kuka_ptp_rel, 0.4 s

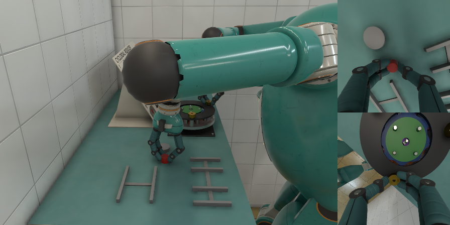R joints 81 49 -62 125 83 -96 106, 348 -92 90, 0 0 -100, 97 -25 0, 15, tips 0 -18 144, 12 15 145, -12 14 145. L joints 79 76 -81 130 -107 71 -107, 364 232 22, 8 0 -100, -100 3 -8, 14, tips 0 16 146, 12 -16 146, -12 -15 147. Torso joints 463. Base. Camera 41 829 452, 43 -81 -39, -89 -46 0

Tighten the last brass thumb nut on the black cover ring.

R: PTP_REL {A1 -0.94, A2 -0.76, A3 1.19, A4 -0.02, A5 -0.46, A6 -1.21, A7 23.60}
R: GRIP(0.3)
L: GRIP(0.0)
